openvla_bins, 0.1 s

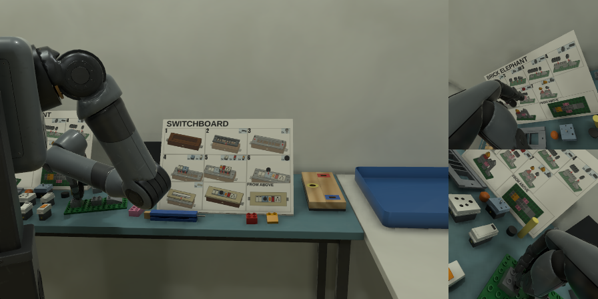R -475 146 1318, 3 96 27, -23 -26 94, 0, tips 17 41 122, 24 53 123, 6 50 121, -13 40 64. L -648 -97 1302, 3 96 27, 38 24 -89, 96, tips 17 13 122, 29 -106 123, 6 -107 125, -18 -107 121. Base. Camera 1286, -3 -96 -27

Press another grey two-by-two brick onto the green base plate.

128 129 128 128 128 128 0 128 130 128 128 128 128 128 128 128 128 128 128 128 128 128 128 128 128 255 128 128 128 128 128 128 128 128 128 128 128 128 128 128 128
